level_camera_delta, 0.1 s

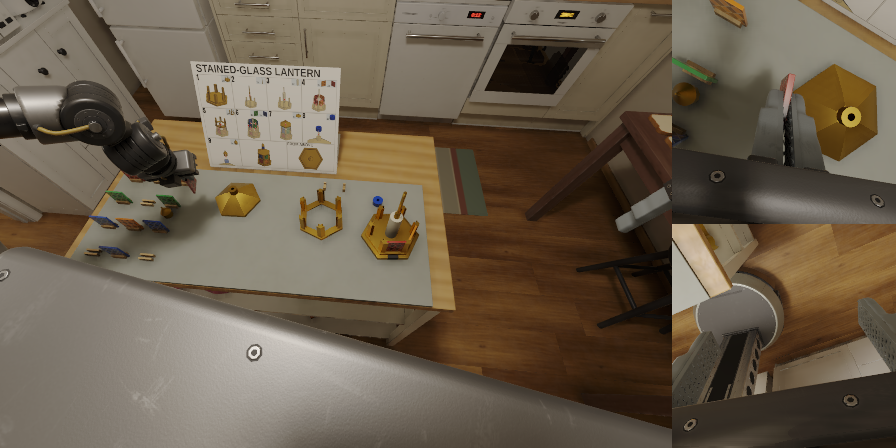R 456 317 177, 0 100 0, 97 0 -26, 110. L -383 539 465, -10 88 46, 98 0 20, 4. Base. Head 15 59. Camera 685, 0 86 51, 100 0 0

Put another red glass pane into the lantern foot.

R500500500 L557493517500534500496 B500500500 E499500
